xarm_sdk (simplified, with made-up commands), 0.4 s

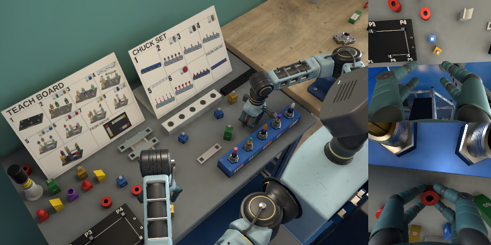R 403 -147 22, 1 0 -100, -13 99 0, 12, tips 19 -13 130, 19 14 130, -19 15 131, -19 -15 130. L 308 361 190, -1 0 -100, -6 -100 0, 44, tips 19 30 131, 19 -30 131, -19 -29 131, -19 30 131. Base. Camera -25 554 1119, 44 -37 -82, -64 -77 0
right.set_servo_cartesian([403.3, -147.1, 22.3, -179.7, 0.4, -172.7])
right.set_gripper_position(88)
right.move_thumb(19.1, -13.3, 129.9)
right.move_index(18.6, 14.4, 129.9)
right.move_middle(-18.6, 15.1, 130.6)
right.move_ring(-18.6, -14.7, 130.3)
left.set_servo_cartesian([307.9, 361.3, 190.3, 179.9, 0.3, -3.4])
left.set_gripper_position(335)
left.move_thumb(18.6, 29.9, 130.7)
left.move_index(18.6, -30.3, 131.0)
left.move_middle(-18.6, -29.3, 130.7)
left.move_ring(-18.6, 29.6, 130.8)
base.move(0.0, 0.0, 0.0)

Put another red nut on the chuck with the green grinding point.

right.set_servo_cartesian([399.6, -152.7, 93.6, -179.9, 0.3, -147.7])
right.set_gripper_position(0)
right.move_thumb(18.4, -7.7, 128.0)
right.move_index(18.6, 4.3, 126.0)
right.move_middle(-18.6, 4.4, 126.6)
right.move_ring(-18.6, -3.9, 126.0)
left.set_servo_cartesian([307.9, 361.3, 190.4, 179.8, 0.3, -3.4])
left.move_thumb(18.6, 30.8, 130.6)
left.move_index(18.6, -30.6, 130.9)
left.move_middle(-18.6, -29.6, 130.8)
left.move_ring(-18.6, 29.4, 131.0)
base.move(0.0, 0.2, 0.0)
